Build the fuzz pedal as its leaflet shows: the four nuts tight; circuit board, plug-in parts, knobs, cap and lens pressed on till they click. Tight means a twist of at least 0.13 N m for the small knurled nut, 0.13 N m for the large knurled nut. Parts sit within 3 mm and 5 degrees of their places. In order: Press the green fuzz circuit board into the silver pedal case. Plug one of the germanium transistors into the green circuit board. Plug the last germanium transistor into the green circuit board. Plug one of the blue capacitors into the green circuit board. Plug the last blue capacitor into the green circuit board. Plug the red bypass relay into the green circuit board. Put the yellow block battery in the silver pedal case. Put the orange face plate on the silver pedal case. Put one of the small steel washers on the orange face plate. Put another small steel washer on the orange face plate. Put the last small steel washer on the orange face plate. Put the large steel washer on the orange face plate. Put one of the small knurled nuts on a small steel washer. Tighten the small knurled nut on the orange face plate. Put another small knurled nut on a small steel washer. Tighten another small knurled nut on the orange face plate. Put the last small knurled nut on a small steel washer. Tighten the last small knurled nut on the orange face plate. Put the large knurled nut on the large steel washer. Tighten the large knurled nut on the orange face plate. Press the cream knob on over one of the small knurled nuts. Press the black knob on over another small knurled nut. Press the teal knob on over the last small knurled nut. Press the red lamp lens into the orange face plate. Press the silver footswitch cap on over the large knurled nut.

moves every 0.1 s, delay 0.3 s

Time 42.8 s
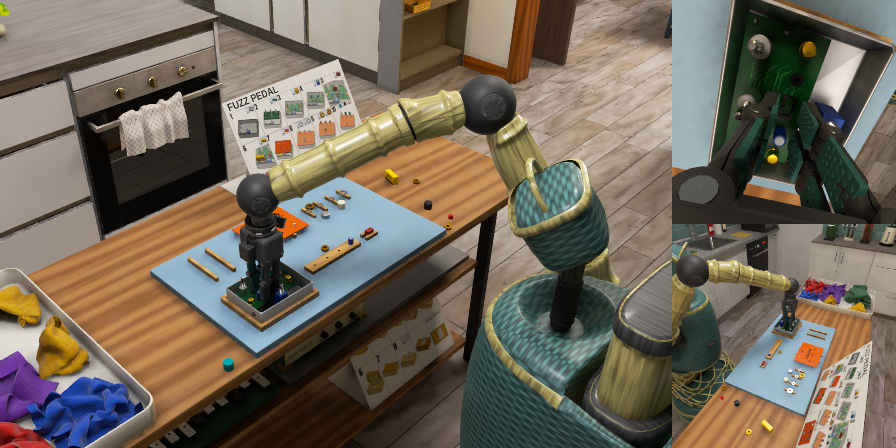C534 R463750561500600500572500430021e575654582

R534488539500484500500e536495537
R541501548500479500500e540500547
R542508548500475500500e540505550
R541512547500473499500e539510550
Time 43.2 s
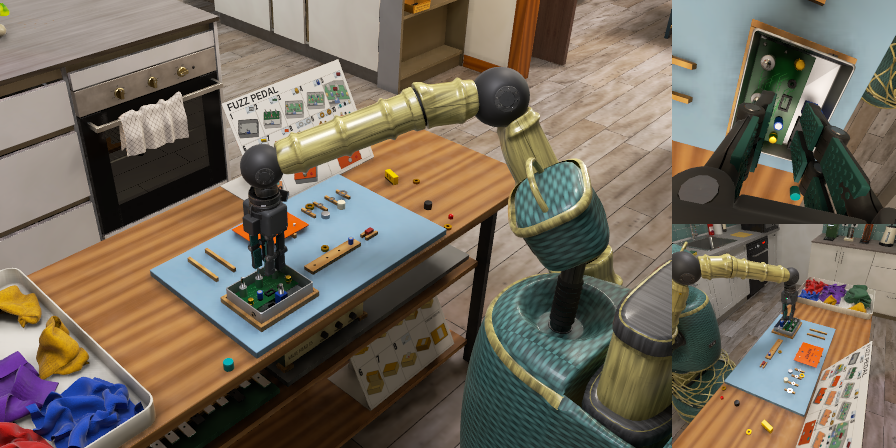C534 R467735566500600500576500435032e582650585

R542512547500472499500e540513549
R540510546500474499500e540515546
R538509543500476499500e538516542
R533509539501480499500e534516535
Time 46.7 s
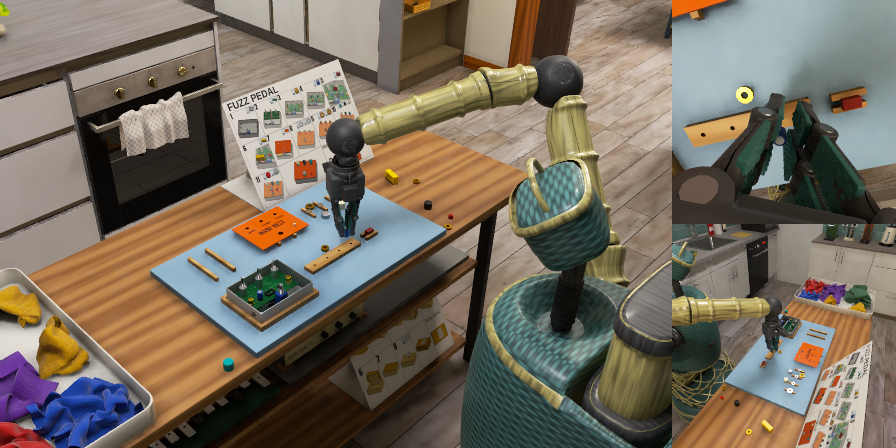C534 R502745608500600500593500538011e616665633

R471494466500450501500e463519503
R472495468500451500500e463519502
R472495467500451500500e461519499
R471494465499451500500e461519495
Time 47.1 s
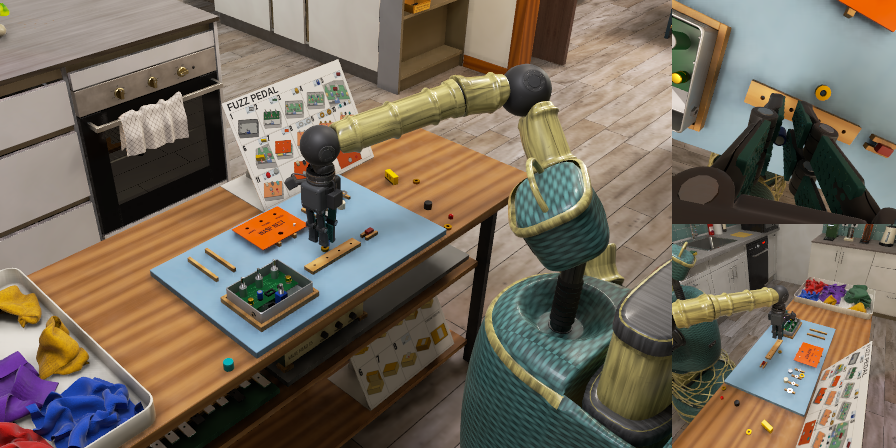C534 R490741592501600501545499590011e600672634

R470493463499452500500e459518491
R469494463500454500500e458518487
R471499466500462501500e461516485
R475506471500472501500e468514487
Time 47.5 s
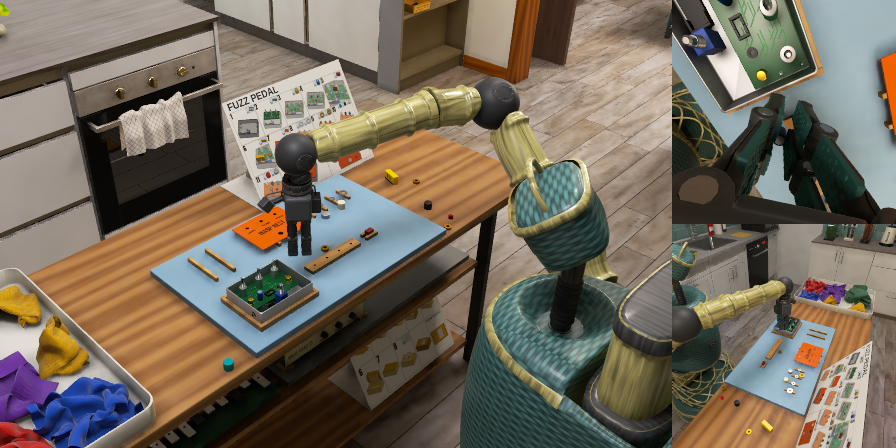C534 R478738578501600500473500596011e582680631

R486515483500485501500e480512495
R495523494
R500521501
R501515501499500500500
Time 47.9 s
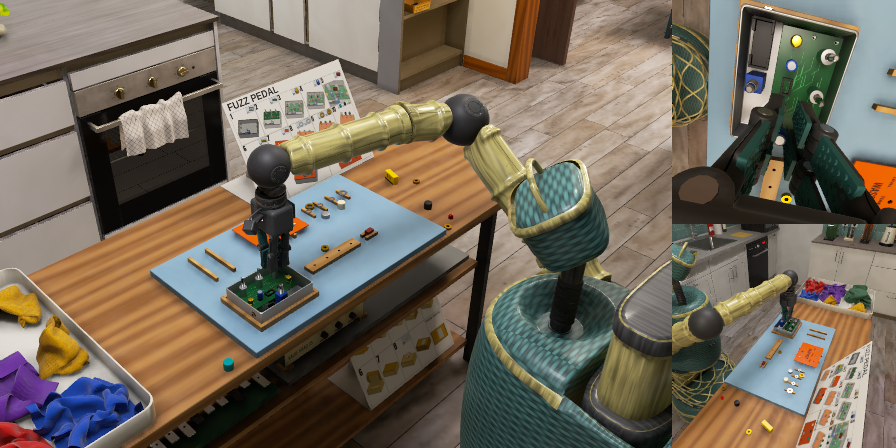C534 R467738565500600500432500573011e570685627

R500508500
R500502500
hold
hold
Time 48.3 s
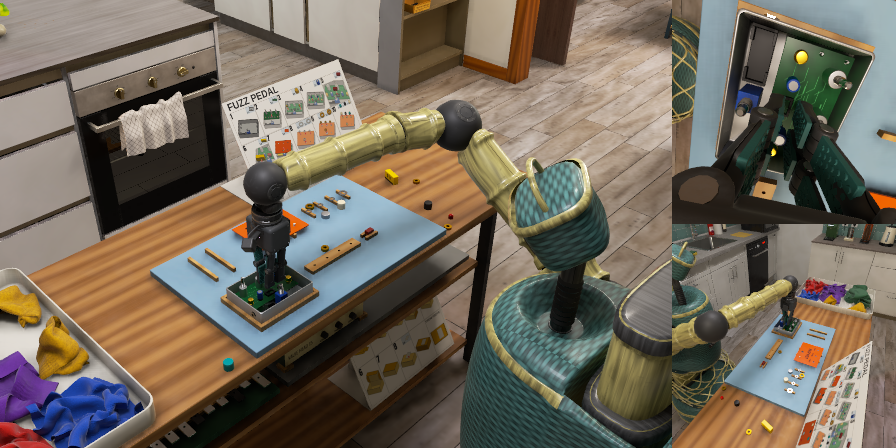C534 R466747564500600500429500570011e568689628

R503502502
R506505505
R505506504
R502506501
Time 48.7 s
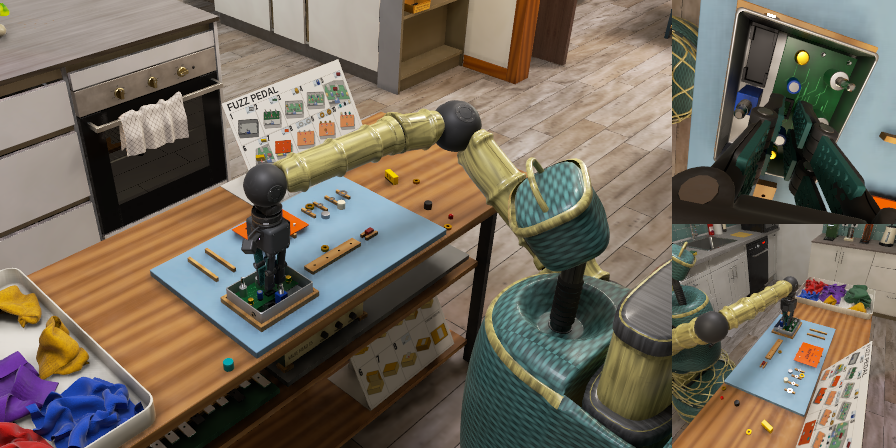C534 R466748564500600500428500570011e568689628

R500505500e498504502
R500505500e498505502
R500506500
R500506499
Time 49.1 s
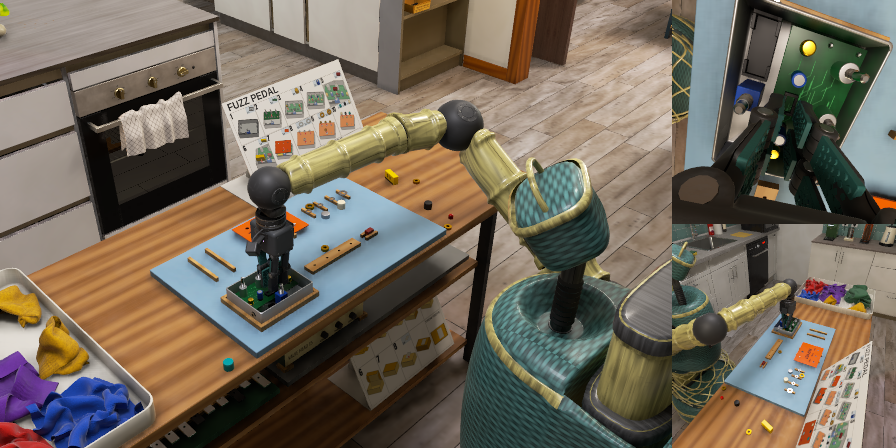C534 R468750565500600500428500570011e569689629

hold
R500504500500500500500
hold
hold
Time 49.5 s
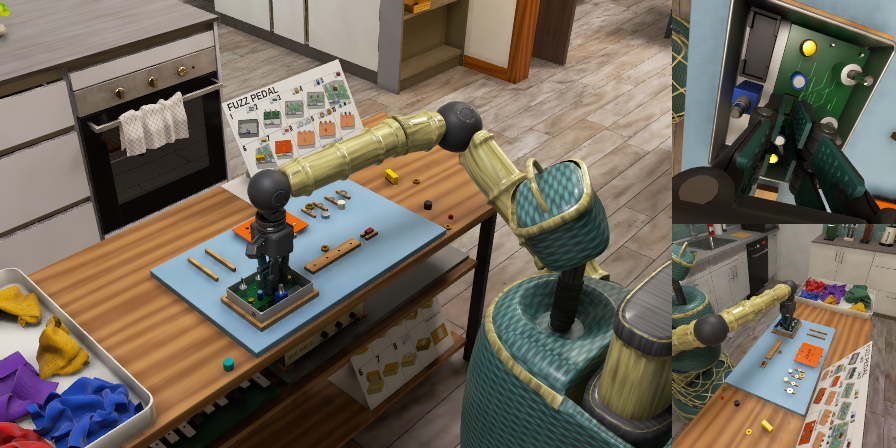C534 R467751565500600500429500570011e569690630

R500503500
R500502500500500500515
R500502500500500500509
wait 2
R501497499
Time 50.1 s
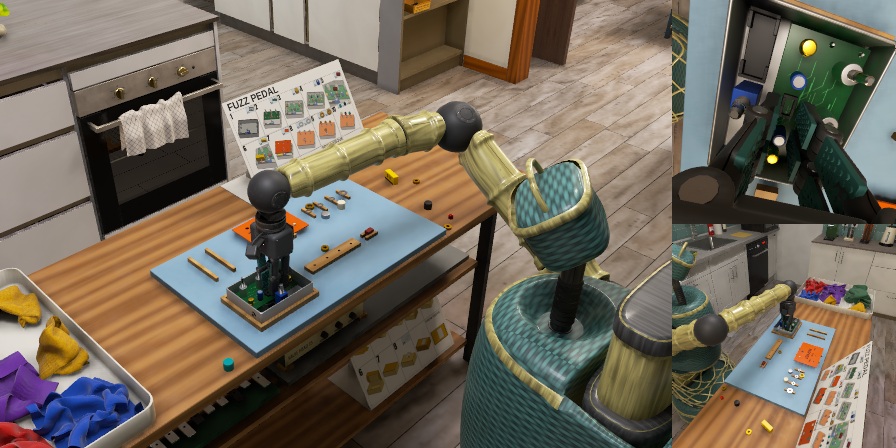C534 R467752565500600500429500570025e569690630

R501487500
R501475501e504492497
R505462505e509489498
R512458512500500500519e517486502
